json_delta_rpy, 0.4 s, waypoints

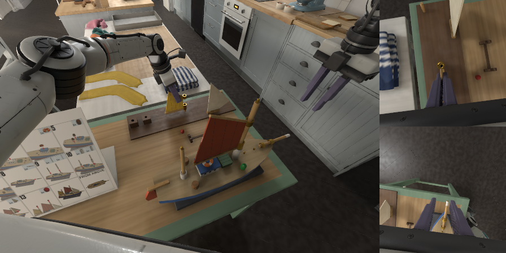R 573 -304 239, 1 1 -100, -85 -52 -1, 36. L 677 155 98, 14 -24 -96, -86 -51 0, 3. Base. Head 9 51. Camera 145 12 570, 62 10 -77, 16 -99 0

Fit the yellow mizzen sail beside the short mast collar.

{"left": {"position": {"x": -71.6, "y": 5.9, "z": 143.4}, "rotation": {"roll": -0.1, "pitch": 0.0, "yaw": 0.1}, "grip": 0.01}}
